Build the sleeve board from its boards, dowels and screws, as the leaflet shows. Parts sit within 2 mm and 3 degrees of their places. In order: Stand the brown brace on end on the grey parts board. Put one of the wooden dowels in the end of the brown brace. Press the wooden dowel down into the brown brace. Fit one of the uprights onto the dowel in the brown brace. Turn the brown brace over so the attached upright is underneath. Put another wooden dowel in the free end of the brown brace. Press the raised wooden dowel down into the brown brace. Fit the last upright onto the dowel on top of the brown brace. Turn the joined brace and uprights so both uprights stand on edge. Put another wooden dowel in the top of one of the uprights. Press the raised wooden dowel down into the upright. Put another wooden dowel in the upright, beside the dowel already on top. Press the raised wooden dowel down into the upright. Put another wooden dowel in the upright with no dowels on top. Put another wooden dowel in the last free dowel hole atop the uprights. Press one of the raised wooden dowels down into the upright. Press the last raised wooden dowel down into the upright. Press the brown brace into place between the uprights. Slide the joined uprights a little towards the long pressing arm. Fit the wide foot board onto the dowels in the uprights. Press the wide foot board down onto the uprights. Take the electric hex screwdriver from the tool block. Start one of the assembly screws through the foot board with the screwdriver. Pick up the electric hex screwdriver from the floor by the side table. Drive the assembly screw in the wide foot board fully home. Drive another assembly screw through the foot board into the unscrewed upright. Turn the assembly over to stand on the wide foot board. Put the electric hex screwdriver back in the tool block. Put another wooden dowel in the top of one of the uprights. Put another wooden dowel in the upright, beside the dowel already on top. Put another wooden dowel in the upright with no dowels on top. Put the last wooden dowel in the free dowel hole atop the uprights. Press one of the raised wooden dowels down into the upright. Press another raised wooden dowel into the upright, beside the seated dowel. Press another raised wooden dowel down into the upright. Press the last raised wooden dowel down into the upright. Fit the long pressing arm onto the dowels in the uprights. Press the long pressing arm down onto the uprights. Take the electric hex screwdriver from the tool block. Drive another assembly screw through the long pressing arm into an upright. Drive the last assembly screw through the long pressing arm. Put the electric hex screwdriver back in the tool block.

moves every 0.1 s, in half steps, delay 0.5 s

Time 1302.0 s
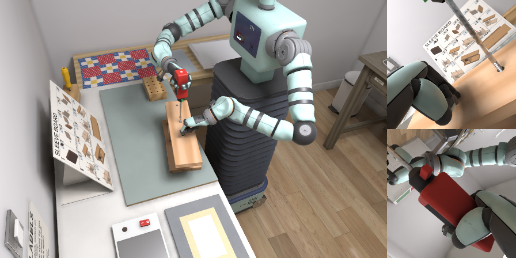C545 R492668468493507401599493492005t513533600i514553601m503549600e478677585 L497717459464593499587534536000t518463568i514457605m505463562e602688435

Ri503482495m501498500
hold
R491518496 L494522497i500499500
hold
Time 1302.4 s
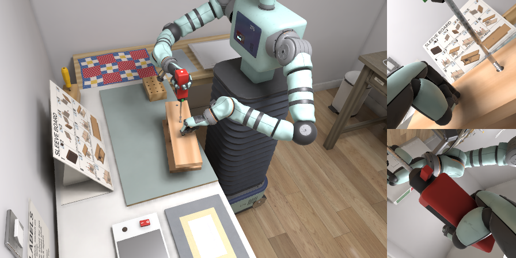C545 R492668469493507401599493492005t511534599i514554601m503550600e478677585 L498717459464593499587534536000t518463568i514456606m505463562e602688435

hold
Li500500499
hold
R491516496 Li500501499
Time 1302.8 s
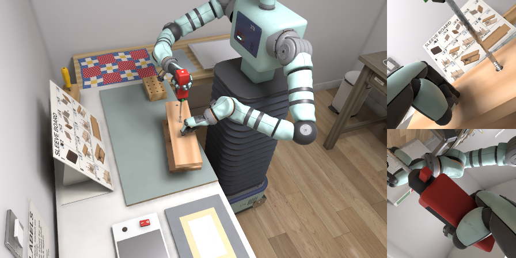C545 R492669469493508401599492493006t511534599i516554602m504549601e478677585 L498717459463593499587534536000t518463568i514455606m505463562e602688436

hold
R490514499 L495522499
R490514499 Li500501499
R492514498
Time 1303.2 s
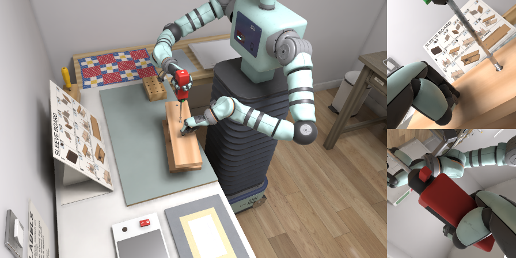C545 R492669469494508401599491493006t511534599i516554602m504549601e478678585 L498717459463593499587535536000t518463568i514456606m505463562e602688435

R492514498
R489514497
R489514497
R490514499 Li500502499
